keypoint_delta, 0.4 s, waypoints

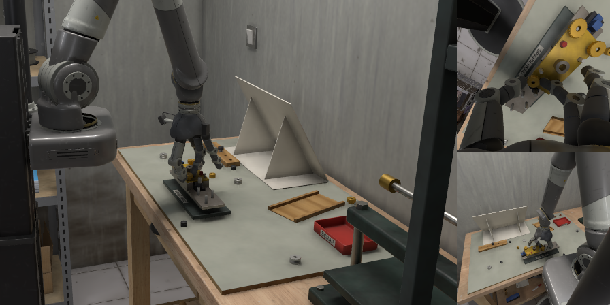R -97 605 1620, 0 100 1, 57 -1 82, 24, tips 0 -26 175, 30 99 174, 0 22 177, -30 105 172. Base. Camera 707, 1 32 95, 100 -3 0

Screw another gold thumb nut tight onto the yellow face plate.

R500500500509500513490500485t500504500i500522486m500495499r500518486 B500500500
